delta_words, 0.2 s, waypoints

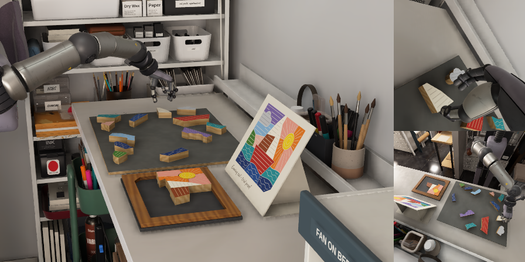R -116 601 2123, 0 100 0, 90 0 44, 41, tips 13 13 105, 20 66 105, 5 66 105, -9 33 56. Base. Camera 675, 0 32 95, 100 0 0

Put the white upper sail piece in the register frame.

R left 3 down 1 away 4 tipaway 0 close 1t500500500i500499500m500501500r500500500 B500500500
